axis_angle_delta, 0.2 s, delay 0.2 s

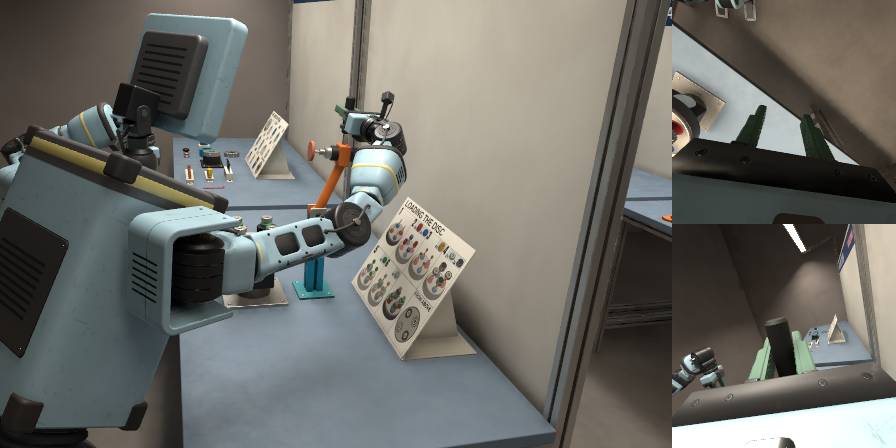R 718 -10 510, 27 94 22, 96 -26 -8, 24. L 388 424 254, 0 -1 -100, 13 99 -1, 48. Base. Camera -477 -1002 719, 73 61 -32, 65 -75 6

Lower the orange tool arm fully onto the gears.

right position: -0.7 0.5 0.2; rotation: -0.48 -0.88 -0.03 1.9; gripper: 1.8
left position: 0.0 0.0 0.0
base: 0.0 0.0 0.0
